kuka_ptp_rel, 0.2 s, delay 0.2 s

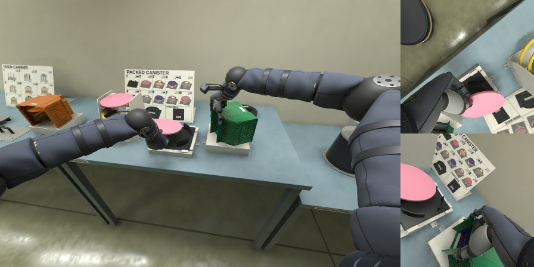R joints 112 45 -114 85 82 -55 44, 667 -262 170, 0 1 -100, 100 1 0, 56, tips 15 -2 125, 15 93 126, 6 45 63, -10 43 56, -22 42 51. L joints 89 18 -92 85 -116 64 50, 673 -14 125, 87 -38 -32, 29 -13 95, 0, tips 15 -39 124, 16 -55 125, 6 -45 63, -10 -42 56, -22 -42 51. Torso joints 653. Base. Head -17 38. Camera 132 -25 527, 75 -23 -62, -29 -96 0

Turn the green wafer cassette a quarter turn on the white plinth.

R: PTP_REL {A1 -0.33, A2 -2.64, A3 -0.61, A4 -2.78, A5 -1.43, A6 -2.88, A7 7.04}
R: GRIP(41.1)
L: PTP_REL {A1 -0.12, A2 -1.21, A3 0.05, A4 -1.52, A5 0.36, A6 -0.12, A7 -0.77}
L: GRIP(0.2)
